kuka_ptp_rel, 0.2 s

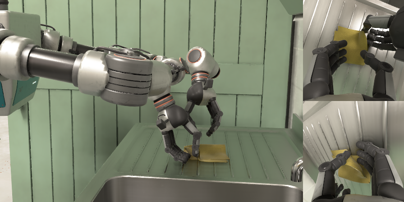R joints 81 21 -89 94 -127 91 94, 599 -90 25, 44 -19 -88, -82 31 -48, 14, tips 0 -17 145, 23 15 147, 0 15 147, -23 15 147. L joints 75 18 -75 60 -81 73 -140, 649 -16 79, -3 -53 -85, -100 -4 5, 32, tips 0 26 144, 23 -23 147, 0 -24 146, -23 -24 146. Torso joints 709. Base. Camera 435 -1210 380, 5 98 -18, 100 -5 1

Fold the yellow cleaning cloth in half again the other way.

R: PTP_REL {A1 -0.01, A2 0.05, A3 0.00, A4 0.00, A5 0.00, A6 -0.05, A7 -0.03}
R: GRIP(14.6)
L: PTP_REL {A1 -1.84, A2 3.67, A3 0.24, A4 7.38, A5 -1.71, A6 -3.41, A7 0.53}
L: GRIP(28.9)
L: SET_thumb({thumb_x 0.0, thumb_y 0.7, thumb_z 0.9})
L: SET_index({index_x 0.0, index_y 0.5, index_z 0.8})
L: SET_middle({middle_x 0.0, middle_y 0.1, middle_z 0.8})
L: SET_ring({ring_x 0.0, ring_y 1.0, ring_z 0.8})
